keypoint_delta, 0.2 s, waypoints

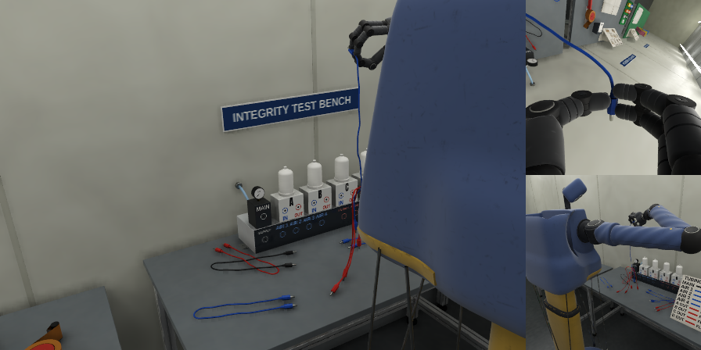R 257 82 1284, -94 32 -11, -23 -85 -48, 3, tips 0 -15 159, 15 8 160, -15 13 160. Base. Camera 799, -2 32 95, 100 6 0

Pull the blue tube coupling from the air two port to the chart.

R501499499500496498502504503t500519487i500485490m500482490 B500500500
